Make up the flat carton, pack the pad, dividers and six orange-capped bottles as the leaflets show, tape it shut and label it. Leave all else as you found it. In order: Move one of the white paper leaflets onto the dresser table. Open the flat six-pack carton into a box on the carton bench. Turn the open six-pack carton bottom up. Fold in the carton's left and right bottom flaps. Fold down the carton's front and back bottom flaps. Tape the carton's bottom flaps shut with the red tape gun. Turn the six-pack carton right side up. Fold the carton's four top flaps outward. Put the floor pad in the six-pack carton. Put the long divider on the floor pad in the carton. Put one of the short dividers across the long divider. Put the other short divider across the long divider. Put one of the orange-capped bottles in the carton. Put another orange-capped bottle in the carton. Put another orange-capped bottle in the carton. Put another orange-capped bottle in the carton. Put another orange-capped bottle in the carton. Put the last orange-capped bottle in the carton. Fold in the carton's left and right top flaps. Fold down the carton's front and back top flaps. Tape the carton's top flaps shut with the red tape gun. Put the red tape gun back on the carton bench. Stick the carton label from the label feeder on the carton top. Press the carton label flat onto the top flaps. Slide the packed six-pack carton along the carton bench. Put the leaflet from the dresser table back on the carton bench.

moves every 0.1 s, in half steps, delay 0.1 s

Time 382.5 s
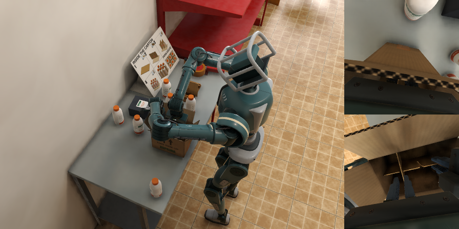C552 R503848505505600508408502539014e530774567 L477864515507600497539500592021e485778448

R507422521500502500500 L501426497500500500503
R514442544500514500500 L502428495
R518472564500528500500 L504430494500500500503
R519490577500534500500e527476569 L507428491
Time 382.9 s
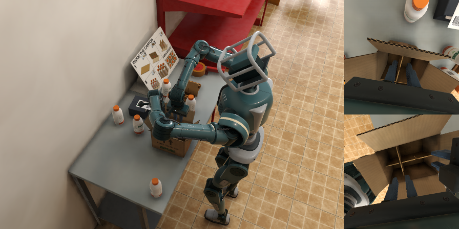C552 R506835511505600508410501544020e534767576 L477849515507600498539499592028e487772445

R519492577500534500500 L507432486500500500504
R520490574500534500505 L503454471501506502500
R520490574502534499500 L499476457502512504503e514486455
R518498573502532499500 L500488448502514504500
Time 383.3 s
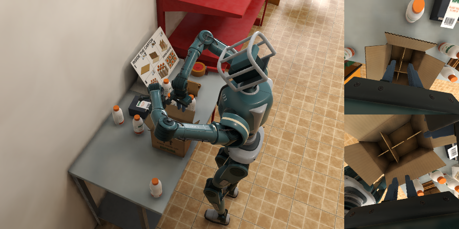C552 R510833527506600506424501566025e541763591 L478837510506600498542499591035e490767437

R515506567500530500497 L500488448502514506504
R513510566500532500500 L500488448502516506500
R513510566500532500500e536498550 L502490447500516506503
R513510566500532500500 L500496437499518503500
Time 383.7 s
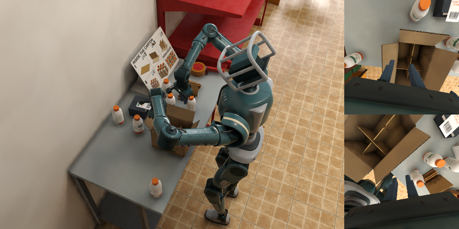C552 R513834542507600504442501581022e548762603 L478834499502600500552500586042e494768425

R513510566500530500500 L498502429500518500500
R510510565499530498500 L498506423500520500500
R510510565499532498504e541504541 L499508420500520500505
R510510565502532499500 L498506423500520500500
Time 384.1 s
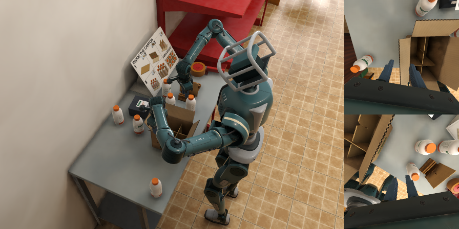C552 R515836555509600502461502592023e556764613 L478835484500600500563500578046e501774411

R510510565502532499500 L498504423500520500503e540526442
R511510563500530500500 L497504425497520499500
R512510564500530500500 L497504425497518499503
R513510566500532500500 L498506423500518500500
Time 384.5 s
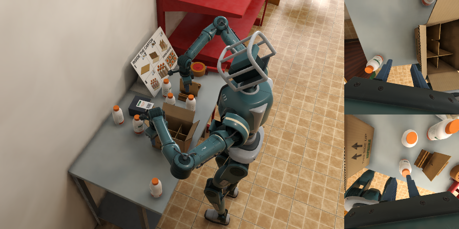C552 R517838569509600500484502599026e566765621 L477836467501600499574500568053e510780398

R512508564500532500503 L498506423500520500500
R512508564500532500500 L497508421498520501500
R510510565500530500495e542508523 L497510425498520501500
R506522567500528500500 L495520431500518500500
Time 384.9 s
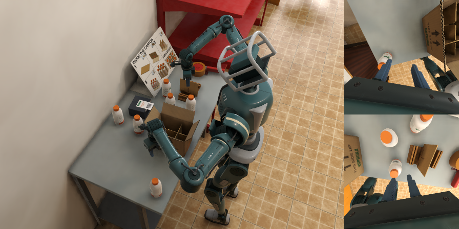C552 R520840583509600497507502600029e575768628 L477837451500600499583500556053e520790389

R505534568500526500500 L492534436499516498505
R504542570500528500500 L492542436497516499500
R501540569500526500500e529542522 L494540440498516501500
R501540569500526500500 L493538438500516500500
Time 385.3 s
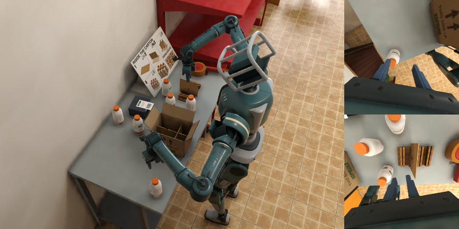C552 R521847597508600495527503596024e582775632 L475844437501600499589500546058e529798384

R503538564500524500500 L490534441500514500500
R502524540500516500500 L493522462
hold
L500500500500500500503
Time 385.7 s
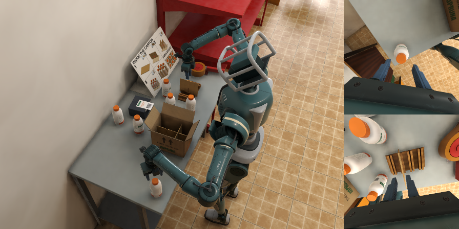C552 R521854608507600493541503591024e585779634 L474850427501600499592500539058e533801382

hold
hold
hold
L500500500500500500503
L500500500500500500503
